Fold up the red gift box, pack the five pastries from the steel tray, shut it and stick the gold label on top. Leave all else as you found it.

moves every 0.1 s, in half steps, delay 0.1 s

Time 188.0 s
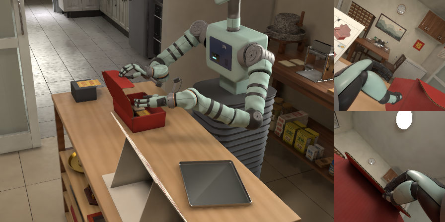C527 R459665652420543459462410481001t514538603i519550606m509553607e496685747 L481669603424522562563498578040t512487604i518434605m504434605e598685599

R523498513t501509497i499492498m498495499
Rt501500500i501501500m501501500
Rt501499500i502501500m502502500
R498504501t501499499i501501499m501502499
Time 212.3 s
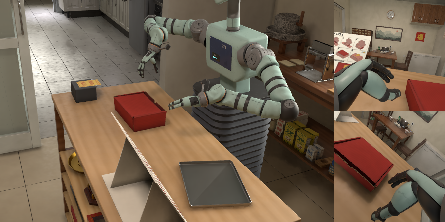C527 R487680704520598492414514452071t513498605i518581605m503581606e485638793 L516683618426553542559522577027t513481605i518441605m503441605e630669590

hold
hold
hold
R501496504
hold
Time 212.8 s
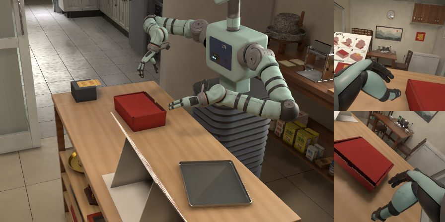C527 R487680704520598492414514452071t513498605i518581605m503581606e485638793 L516683618426553542559521578027t513481605i518441605m503441605e630669590

R501498502
hold
hold
R471500514496502514500t500502500i500497500m500498500 L515480476
R440502524491504530500t500503501m500499500 L529462448
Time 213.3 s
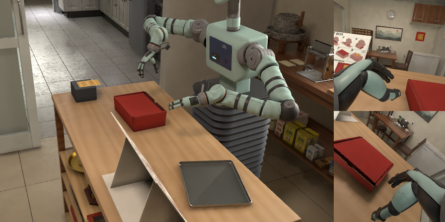C527 R485680704519598492413512452071t513498605i518581605m503581606e485638793 L516682617426553542559521578027t513481605i518441605m503441605e630669590

R435502527488506535500t500512501i500492501m500496500 L534456443e544412486
R433502528488506535500t500503500i500496500m500496500 L531456441e542416493
R431504527491506537500i500496500m500496500 L531458441e536420501
R431504527491506537500t499500499i500498500m500495500 L529460446e529426505
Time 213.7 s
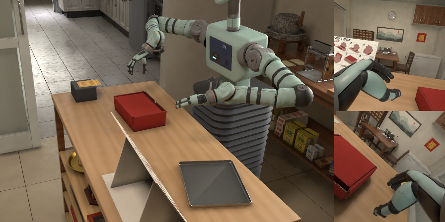C527 R469682710493598484412486455059t513505605i517574606m503577606e490640802 L523673603426553542560521577027t513481605i518441605m503441605e640651587

R431506527488506535500t500501499i500496500m500495500 L517474469e518456505
R431506527488504535500t500504500m500495500 L506490492e503488501
R429506527489506537500t500504500i500497500m500495500 Le502500499
R430506525489506537500t500507500i500496500m500495500
